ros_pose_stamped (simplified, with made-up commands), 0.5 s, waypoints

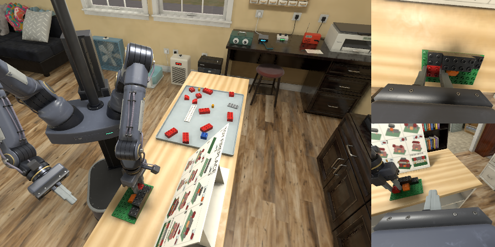R 578 -46 128, 61 59 -53, 69 -72 0, 0. L 526 163 29, 0 0 -100, 81 -58 0, 31. Base. Camera 1012 210 765, -72 22 -66, 29 96 0
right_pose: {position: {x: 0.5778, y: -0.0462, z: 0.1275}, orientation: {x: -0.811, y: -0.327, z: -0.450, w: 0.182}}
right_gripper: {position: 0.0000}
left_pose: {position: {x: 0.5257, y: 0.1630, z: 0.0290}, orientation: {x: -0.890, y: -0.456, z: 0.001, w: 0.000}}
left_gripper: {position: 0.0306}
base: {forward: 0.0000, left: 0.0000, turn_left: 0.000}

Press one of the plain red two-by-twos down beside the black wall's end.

right_pose: {position: {x: 0.5778, y: -0.0459, z: 0.1273}, orientation: {x: -0.811, y: -0.327, z: -0.450, w: 0.182}}
right_gripper: {position: 0.0014}
left_pose: {position: {x: 0.5258, y: 0.1633, z: 0.0293}, orientation: {x: -0.890, y: -0.455, z: -0.001, w: -0.001}}
left_gripper: {position: 0.0456}
base: {forward: -0.0001, left: 0.0001, turn_left: 0.000}
